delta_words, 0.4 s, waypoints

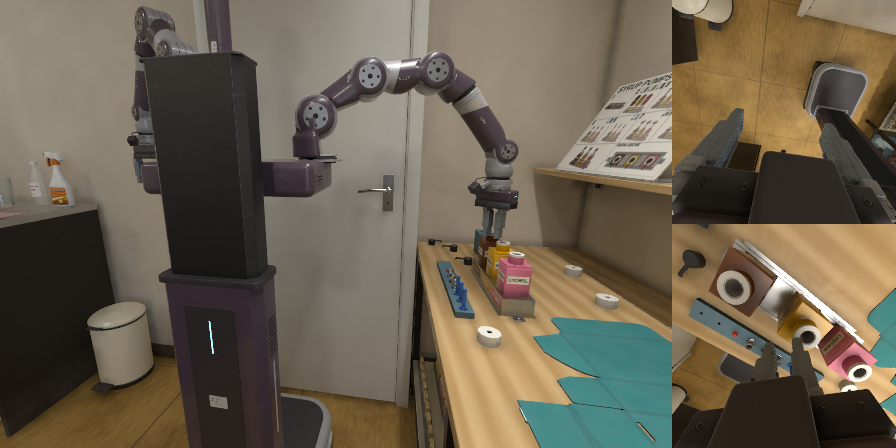R 440 229 847, 0 100 0, 59 0 -81, 20. L -643 94 1103, 0 100 0, 98 0 -19, 94. Base. Camera 394, 0 23 97, 100 1 0

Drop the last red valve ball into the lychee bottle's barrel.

R left 87 down 93 away 81 ccw 13 open 3 L away 1 tipaway 0 B500500500
